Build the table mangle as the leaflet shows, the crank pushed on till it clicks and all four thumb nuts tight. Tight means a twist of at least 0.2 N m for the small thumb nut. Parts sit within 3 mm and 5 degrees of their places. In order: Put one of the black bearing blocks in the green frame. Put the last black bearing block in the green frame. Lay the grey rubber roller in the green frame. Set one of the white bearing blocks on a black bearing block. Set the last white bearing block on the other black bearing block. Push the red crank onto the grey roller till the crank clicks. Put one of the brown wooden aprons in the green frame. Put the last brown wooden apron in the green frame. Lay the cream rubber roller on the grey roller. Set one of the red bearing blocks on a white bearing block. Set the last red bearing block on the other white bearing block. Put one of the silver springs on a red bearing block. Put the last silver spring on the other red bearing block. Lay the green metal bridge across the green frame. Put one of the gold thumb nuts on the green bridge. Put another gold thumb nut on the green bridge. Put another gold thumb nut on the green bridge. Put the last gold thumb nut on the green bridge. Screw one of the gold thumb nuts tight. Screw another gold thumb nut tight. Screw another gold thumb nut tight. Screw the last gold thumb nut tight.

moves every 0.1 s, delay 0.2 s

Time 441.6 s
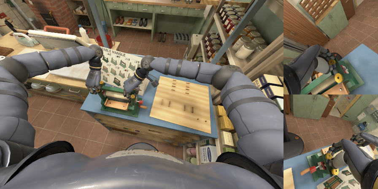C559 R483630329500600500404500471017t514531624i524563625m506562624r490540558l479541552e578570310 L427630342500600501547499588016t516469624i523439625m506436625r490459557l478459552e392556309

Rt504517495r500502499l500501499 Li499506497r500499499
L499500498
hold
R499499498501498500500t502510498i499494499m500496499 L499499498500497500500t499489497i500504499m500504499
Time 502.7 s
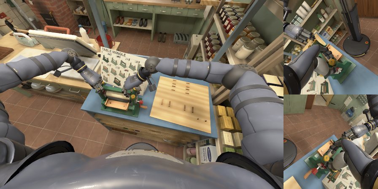C559 R484625329500600500401500487036t515521625i524572625m507572625r490541566l478539559e582568310 L427631342500600500416500554036t515479624i524428625m506428625r490460564l479461558e375559292

Lt500496500i500502501m500503501
Lt500494500i500503501m500504501
Li500504500m500505500
Lt500495500i500506500m500506500
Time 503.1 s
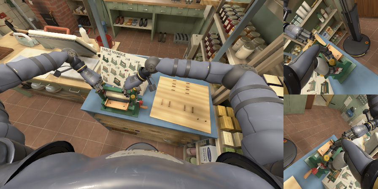C559 R484625329500600500401500487036t515521625i524572625m507572625r490541566l478539559e582568310 L427631342500600500416500554031t515476625i524429626m506430626r490460566l478461559e375559292

Lt500495500i500506500m500506500
Lt500495500i500505500m500501500
L500500500t500495500i500506500m500500499
Lt500500499i500506500
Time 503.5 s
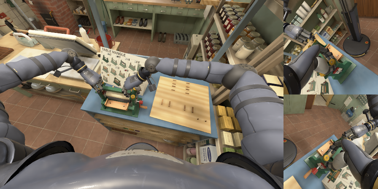C559 R483625329500600500401500487036t515521625i524572625m507572625r490541566l478539559e582568310 L427631342500600500416500555020t515470625i524436626m507434626r490460566l478461559e375559292

L500500500500502500500t500495498i499503499m500504498
L500500500501520500500t502481493i498509496m499511496r500500498l501499498
L500500500501541500500t503472490i497512495m499515495r500500497e522500527
L501500501500552500500t502474490m499513495l501499497
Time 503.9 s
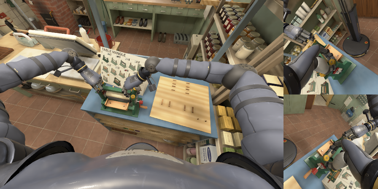C559 R484625329500600500401500487036t515521625i524572625m507572625r490541566l478539559e582568310 L427631342500600501424500565017t515469624i524438626m506435625r490460565l479461559e377560295

L501500500500554501500t500472489i498515495m500513495r500500497
L500500499500554501500t496470486i498518493m500513494r500500497l500500498e524496523
L499500499500554501500t491469485i497520492m501514493l500500498
L498500499500554501500t487470485m501513494r500500497l500500498
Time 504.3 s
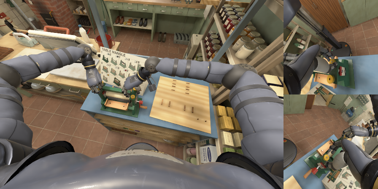C559 R483625329500600500401500487036t515521625i524572625m507572625r490541566l478539559e581568309 L427631342501600501494499600011t527464623i524438625m504439624r490460561l479460556e388558305

L497499499500552501500t492470485i496518493m502514493l500499498e510490509
L496499500501534501500t490470486i497519493r500499497l500499498
L496498501501513501500
L495498504t486482492i497519493l500499498
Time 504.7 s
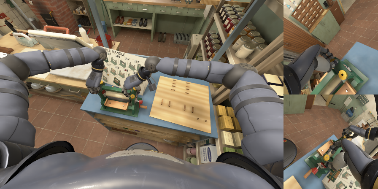C559 R483624329500600500401500487036t515521625i524572625m507572625r490541566l478539559e581568310 L428630341501600500559500580000t535451618i523438625m505445623r491460559l479459553e392555310

Lt485483492r499499499
Lt490484492
Lt489491496i499513495m500503497r500500501l500501501
Lt486510504i501501499m501492501r500501504
Lt484526507i501491500m501483502r500501508l500501504
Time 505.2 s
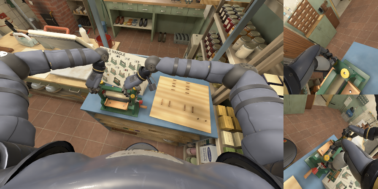C559 R483624329500600500401500487036t515521625i524572625m507572625r490541566l478539559e581568310 L428630341501600499562500578000t536449617i522438625m505446623r490459557l478458552e392555311

Lt483531508i501489501m501481503l501502507
Lt481535507i501490501m501481503
Lt484528503i500496500m501494501r500500502
R502500500500501500500 Lt492507500m501500500
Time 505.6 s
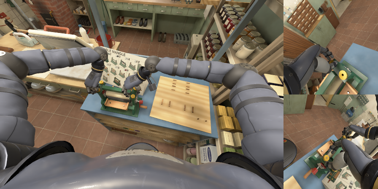C559 R484624329500600500401500487036t515521625i524572625m507572625r490541566l478539559e583568310 L427630342500600500562500579033t521476625i524428626m506428625r490460565l479461558e393555310

L503499499t498496500r500500501
L502499499500495500500t500492500m500502500
L500499500500489500500t500493500
L499499500500473500500
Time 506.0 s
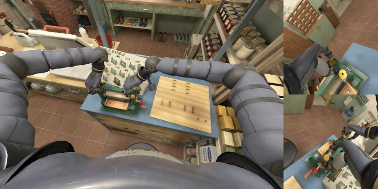C559 R483624329500600500401500488036t515521625i524572625m507572625r490541566l478539559e582568310 L427630342500600500559500581039t515481625i523428625m507428625r490460566l479461559e393555310

L499500499500456500500t500499500
L499500500500449499500e487505489
L499500500500447499500
R499500499 L500500499500447500500
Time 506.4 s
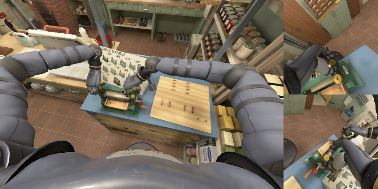C559 R484625329500600500401500488036t515521625i524572625m507572625r490541566l478539559e582568309 L427630342500600500505500600035t515478625i523428625m507428626r490460566l479461559e389558307

L500502499500450500500e476503476
L500501500501467499500
hold
hold
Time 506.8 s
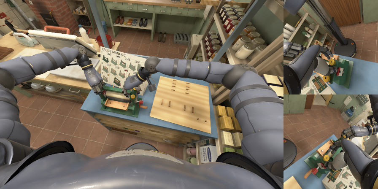C559 R484625329500600500401500488036t515521625i524572625m507572625r490541566l478539559e582568310 L427631342500600500441500580035t515478625i523428625m507428626r490460566l479461559e381560299

L501500500500500500500
hold
Lt500496500i500503500m500504500
Lt500494500i500505500m500506500
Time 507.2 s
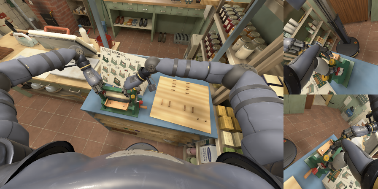C559 R483625329500600500401500488036t515521625i524572625m507572625r490541566l478539559e582568310 L427631342500600500439500579035t515478625i523428625m507428626r490460566l479461559e380560298

Lt500494500
Lt500494500i500505500m500506500
Lt500494500i500505500m500506500
Li500505500m500501500
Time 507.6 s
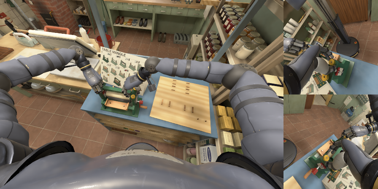C559 R483625329500600500401500488036t515521625i524572625m507572625r490541566l478539559e582568310 L427631342500600500439500579024t515472625i523433625m507434626r490460566l479461559e380560298

Lt500499499i500505500
Li500505500
L500500500500502500500t500495499i500501500m500504499
L500499500500516500500t501488497i499503498m499507497r500500498l500500499
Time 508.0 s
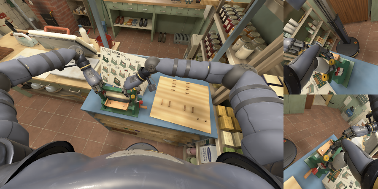C559 R483625329500600500401500488036t515521625i524572625m507572625r490541566l478539559e582568310 L427631342500600501439500579020t515470625i524438626m507434626r490460566l479461559e380560298

L500499501500533500500t501484496i499505498m499509497r500500497l501500497e517498518
L501500501500541500500
L501499500500543501500t498485495i499507498r500500497
L501499499500543501500t495485495i499509497m501508497r500500497l501500497e516495514
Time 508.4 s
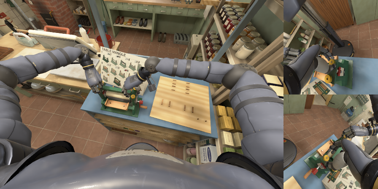C559 R483625329500600500401500488036t515521625i524572625m507572625r490541566l478539559e582568310 L427631342501600501477500597016t519467624i524437626m505436626r490460563l479461557e386559304

R500499499 L500499499500543501500t492484495i499509497m501508497
L500499499500543500500t488484494r500500497
L503499499500540500500t494484495i499505499r500499497l500500498e507493506
L504499499500526500500i499503499m500509496
